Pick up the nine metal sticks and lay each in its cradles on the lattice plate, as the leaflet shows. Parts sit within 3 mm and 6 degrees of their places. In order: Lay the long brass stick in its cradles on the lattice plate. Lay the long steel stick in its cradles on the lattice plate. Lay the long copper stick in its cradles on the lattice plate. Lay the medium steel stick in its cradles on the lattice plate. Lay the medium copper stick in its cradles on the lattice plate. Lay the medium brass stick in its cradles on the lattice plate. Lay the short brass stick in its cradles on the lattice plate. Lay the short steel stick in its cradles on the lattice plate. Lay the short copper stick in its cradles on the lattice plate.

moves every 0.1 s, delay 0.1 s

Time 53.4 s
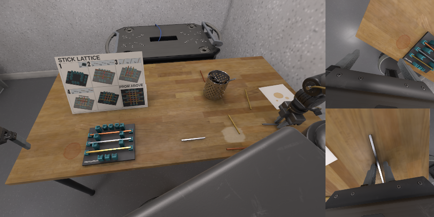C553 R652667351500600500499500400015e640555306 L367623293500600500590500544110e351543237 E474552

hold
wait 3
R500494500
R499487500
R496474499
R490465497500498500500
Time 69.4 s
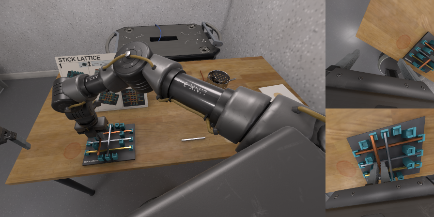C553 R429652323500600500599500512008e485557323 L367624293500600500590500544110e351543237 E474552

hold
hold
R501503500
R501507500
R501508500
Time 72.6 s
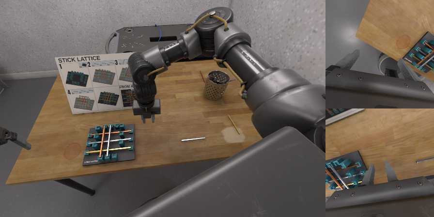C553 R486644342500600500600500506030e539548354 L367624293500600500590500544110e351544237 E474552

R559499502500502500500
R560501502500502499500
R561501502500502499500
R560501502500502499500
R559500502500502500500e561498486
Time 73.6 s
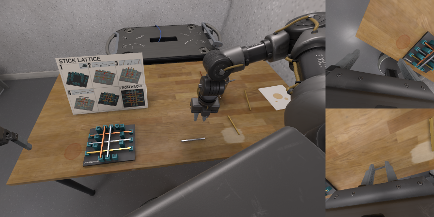C553 R546646345499600500600501499030e600548345 L367625293500600500590500544110e351544237 E474552

R559500509500502499500
R558499511500503500500
R557500514
R556500519500502500500
R554501523500502499500
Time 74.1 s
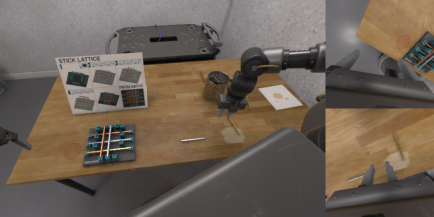C553 R576646351499600500600501495030e625550327 L367625293500600500590500544110e351544237 E474552

R554500527500502499500
R555500531500502499500
R552500534501502500500
R548500537501503500500
R543500540
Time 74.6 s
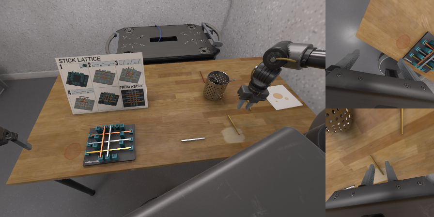C553 R603646365499600499600501492030e632551318 L367625293500600500590500544110e351544237 E474552

R540501544500502499500
R536502547501502499500
R532505546501502499500
R525513541
R519523535500501499500e450524539
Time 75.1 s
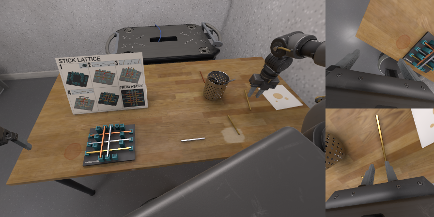C553 R623647386499600500599501488030e622553330 L367625293500600500590500544110e351544237 E474552

R511530524
R506531514
R502526505
R501518501
R499509500
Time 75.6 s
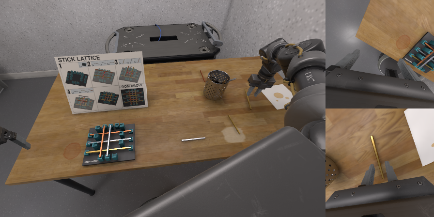C553 R629658396499600499599500487030e603565342 L367624293500600500590500544110e351543237 E474552

hold
hold
hold
hold
R499502500
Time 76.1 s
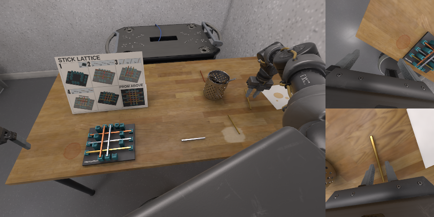C553 R629661396500600500599500487030e602567342 L367624293500600500590500544110e351544237 E474552

R497504499
R496507499
R497509499
R498511499
R499510500500500500492
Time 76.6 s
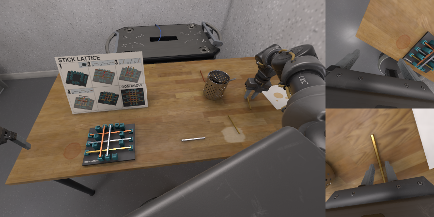C553 R628664396500600500599500487030e602568342 L367624293500600500590500544110e351544237 E474552

R499507500
R500504500
hold
hold
hold
R500500500500500500478
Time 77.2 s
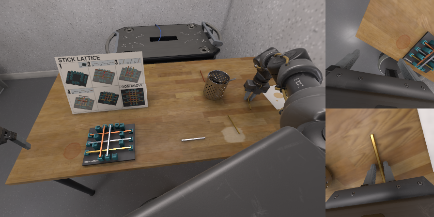C553 R627666396500600500599500487022e600571342 L367624293500600500590500544110e351544237 E474552

hold
hold
hold
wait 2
R500494500
R500487499
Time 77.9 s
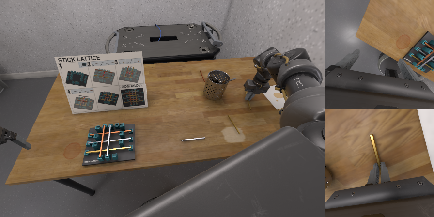C553 R627666396500600500599500487008e600571342 L367624293500600500590500544110e351544237 E474552

R499473498
R496462495
R491455488500499500500
R483458479
R473470470500498500500
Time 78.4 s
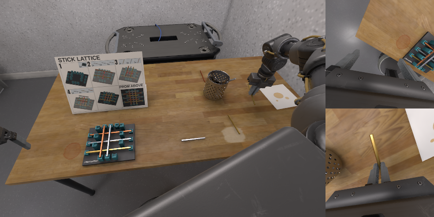C553 R625651393500600500599500488008e611557338 L367624293500600500590500544110e351544237 E474552

R464483464
R458493461499498501500
R454498461499498501500
R451500462499497501500
R449500464
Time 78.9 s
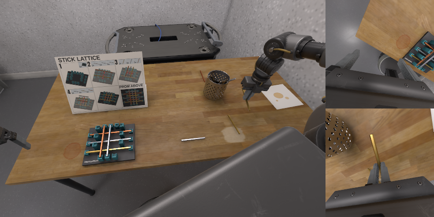C553 R606644375500600501600500491008e627551324 L367624293500600500590500544110e351544237 E474552

R447500466499498501500
R446501468499498500500e492498511
R444501470499497500500e485496517
R444500472
R444500475499498501500
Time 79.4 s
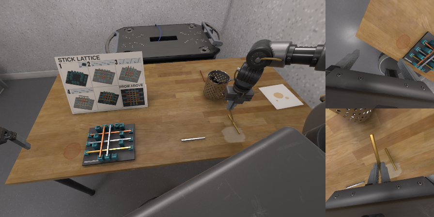C553 R582644361500600501600500495008e625550326 L367623293500600500590500544110e351543237 E474552

R444501478499498501500
R441501481499497500500
R439501482e451499536
R439500483500498500500e447497534
R440499485500498501500
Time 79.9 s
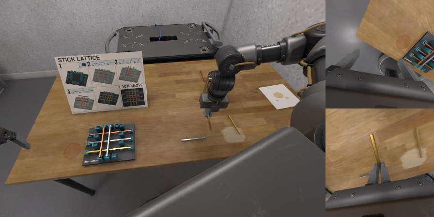C553 R551644349500600500600500499008e607550341 L367623293500600500590500544110e351543237 E474552

R440499486500497501500
R440499487
R440499489500498500500
R440499490500497500500
R439500490500497500500e433494510
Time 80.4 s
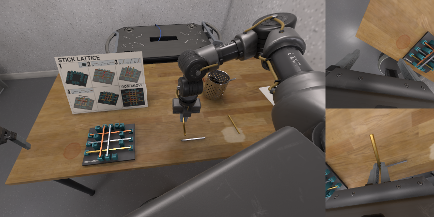C553 R521644342500600500600500503008e578551353 L367623293500600500590500544110e351543237 E474552

R439501489500497500500e431489505
R440500490e433490500
R441499489500498501500
R441498489500498501500
R441499487500497501500
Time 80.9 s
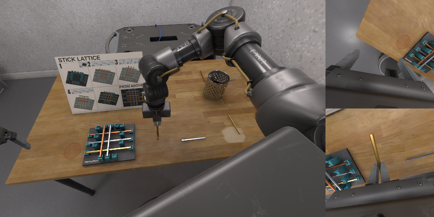C553 R490644337500600500600500507008e544548355 L367624293500600500590500544110e351544237 E474552

R441499487500497500500
R439499485
R439499485500498500500
R441501483
R448505483501499501500e452503473
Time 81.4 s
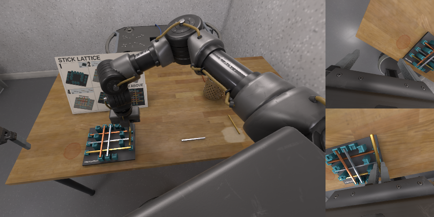C553 R460644330501600499599499511008e516551347 L367624293500600500590500544110e351544237 E474552

R457511484501499501500
R473518490
R487523496
R497520501
R501514501
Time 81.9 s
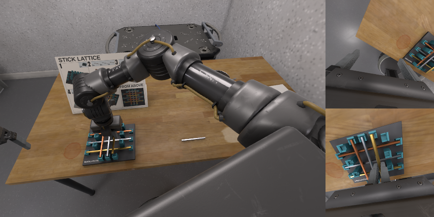C553 R445652324500600500599500512008e498555336 L367624293500600500590500544110e351544237 E474552

R501506501
R501502500
hold
hold
hold
R501503500
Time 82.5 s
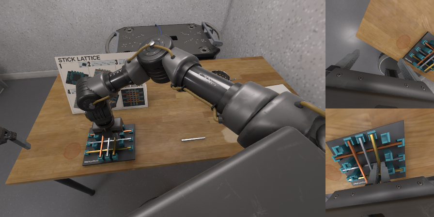C553 R445655324500600500599500512008e498558335 L367624293500600500590500544110e351544237 E474552

R500505500
R500507500
R500506500
R501504500
R500503500500500500514
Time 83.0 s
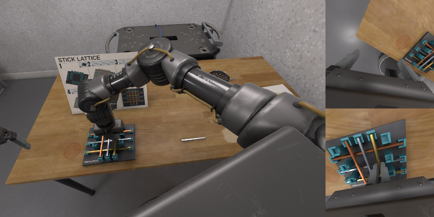C553 R445657324500600500599500512008e498560335 L367624293500600500590500544110e351544237 E474552

R500501500500500500508
hold
hold
hold
hold
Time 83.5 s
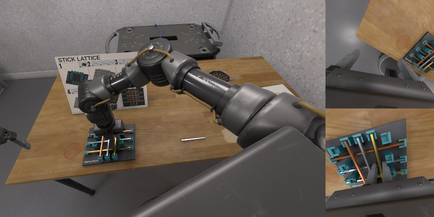C553 R445658324500600500599500512016e497560335 L367624293500600500590500544110e351544237 E474552

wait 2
R500495500
R501488500
R502478500
R505472500500500500514
R517474502
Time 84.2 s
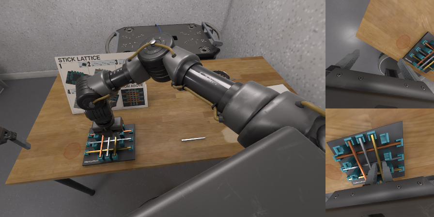C553 R445652325500600500599500512016e498557336 L367624293500600500590500544110e351544237 E474552

R532481505
R547490509
R555495511499499500500e547492527
R560499511e552494525
R559500510500498500500
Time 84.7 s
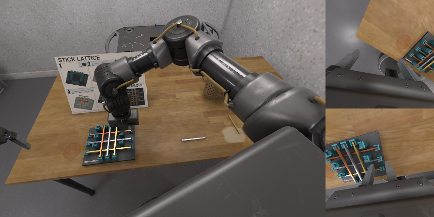C553 R465645328500600500599500513030e514551346 L367623293500600500590500544110e351543237 E474552

R559500510
R558500510
R558500510499499499500
R559501510499498499500
R559500510e558495504
